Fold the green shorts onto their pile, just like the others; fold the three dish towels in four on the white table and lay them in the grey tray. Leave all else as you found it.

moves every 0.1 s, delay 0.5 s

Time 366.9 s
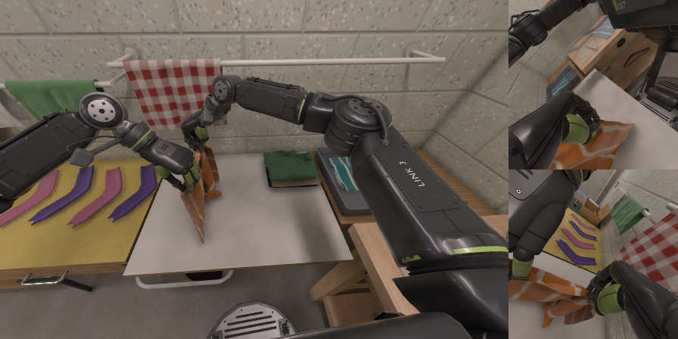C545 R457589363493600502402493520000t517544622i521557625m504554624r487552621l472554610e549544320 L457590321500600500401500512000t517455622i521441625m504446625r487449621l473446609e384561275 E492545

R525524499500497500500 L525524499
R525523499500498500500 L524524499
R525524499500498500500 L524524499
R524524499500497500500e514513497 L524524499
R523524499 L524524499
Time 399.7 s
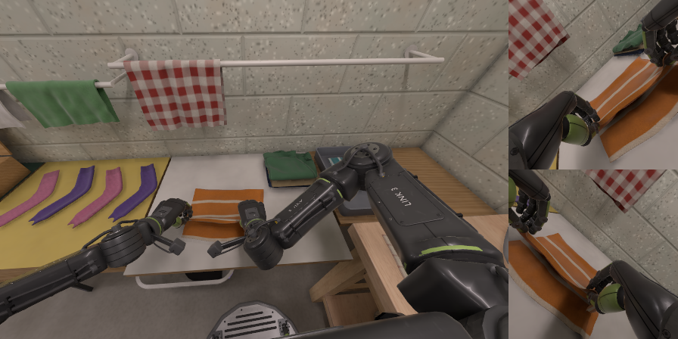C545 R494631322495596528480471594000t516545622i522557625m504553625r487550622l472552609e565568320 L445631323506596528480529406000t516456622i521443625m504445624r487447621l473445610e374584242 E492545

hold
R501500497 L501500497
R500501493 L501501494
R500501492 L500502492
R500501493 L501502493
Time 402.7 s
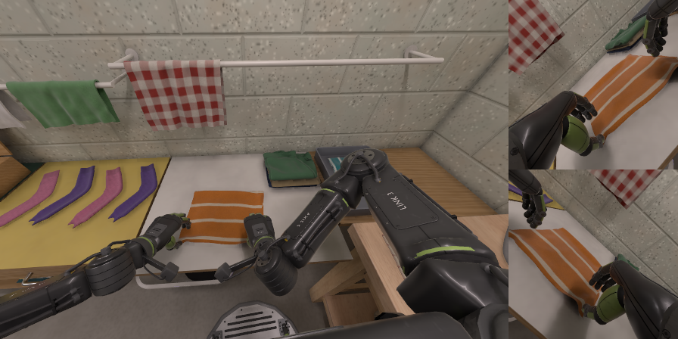C545 R499631310495597523477476594037t515521624i521573625m504573626r487573622l473575610e566571319 L444633310506597523478524405037t515479624i521427625m504427625r487427621l472425610e371580236 E492545

hold
L502499499
L502500499
hold
L501499499
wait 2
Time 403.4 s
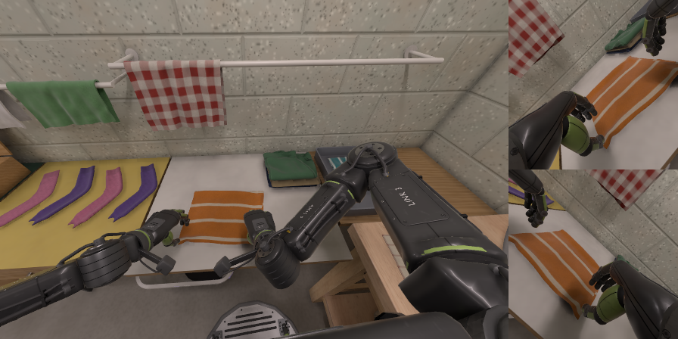C545 R499628310495598521476479595037t515521625i521573625m504573626r487574622l473576610e567567320 L444629310505598521477521405038t515480624i521427625m504427625r487426621l472425610e371578237 E492545

R505497505499496500500t500499500i500501500m500501500r500501500l500501500 L501496500499504501500i500499500m500499500r500499500l500499500
R509494512498491500500t500498500i500502500m500502500r500502500l500502500 L501494501498509501500t500502500i500498500m500498500r500498500l500498500
R512492516499489500500 L502493501497512501500
R511491517499488500500t500497500i500502500m500502500r500502500l500502500 L503493501497513501500t500503500i500498500m500497500r500498500l500497500
R509491518498487500500 L502493501497514501500m500498500
R507492519498486499500t500497500i500503500m500503500r500503500l500502500e532474487 L502493502497515501500t500503500i500498500m500497500r500498500l500497500e498494501
R506493520498485499500i500502500r500502500e527475487 L503494502498515502500r500498500e499491507
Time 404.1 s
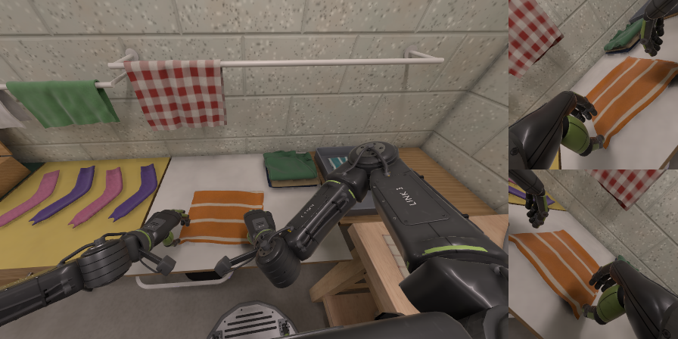C545 R500628311495598520474479594038t515521625i521573625m504573626r487574622l473576610e570566319 L445629310505598520475520405038t515480624i521426625m504427625r487426621l472424610e371578237 E492545

R504493521498484499500t500497500i500503500m500503500r500503500l500503500e522479487 L505494502498516502500t501503500i500497500m500497500r500497500l500498500
R503495521498484499500e517482489 L505495503497517502500
R501496522498484499500t501497500i500503500m500503500r500503500l500503500e509480493 L506497503497518502500t500503500i500496500m500497500r500497500l500497500
R499498522498483499500 L508498503498518502500
R496498523498483499500t500496500i500504500m500504500r500504500l500504500e494483500 L510499503498518502500t500504500i500496500m500497500r500496500l500496500
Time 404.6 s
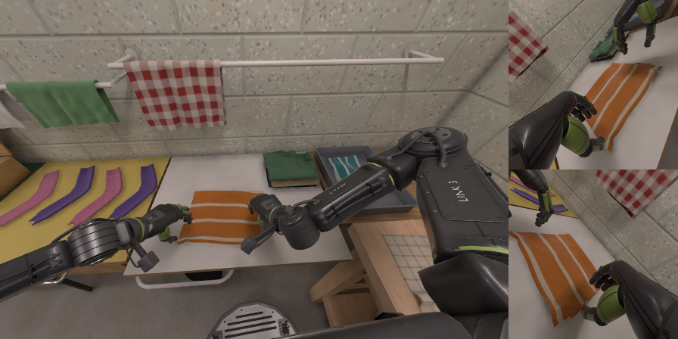C545 R504624320492598515453483586044t515517624i521576625m504576626r487577622l473579610e588553314 L445626311507599513452515414045t514483624i521424625m504423625r487423621l472421610e369573238 E492545

R490500524498483499500t500497500e486487505 L514500503498518502500
R485501524498483499500t500496500i500504500m500504500r500504500l500504500e477486509 L516500503499518502500t500504500i500496500m500496500r500496500l500496500
R482502522499484498500e464480512 L518500504499517502500
R480503520499485498500e446467512 L518501503499516502500i500499500m500498500l500499500
R481501518501489498500t500498500i500502500m500502500r500502500l500501500e459482509 L515501502499513502500t500502500i500498500m500498500r500498500l501499500
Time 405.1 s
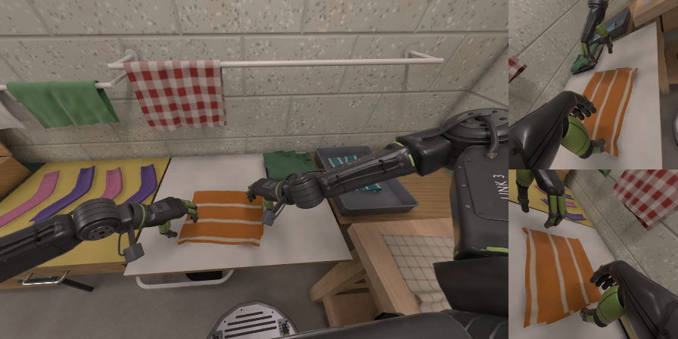C545 R505622332491599509428487569052t515514625i521580625m504580626r487581622l473583610e595542310 L448624313507600507427509432053t515487624i521419625m504419625r487419621l472417610e370570244 E492545

R486500513502493499500t500498500e494517507 L511501501499509501500i500499500
R492502505499494499500e511533506 L509500500500506501500
R495501504499494500500e506529505 L510499500500506501500
R492501504500493500500e501523504 L509501500500506501500
R489502506500493499500e496524505 L509501501500507501500
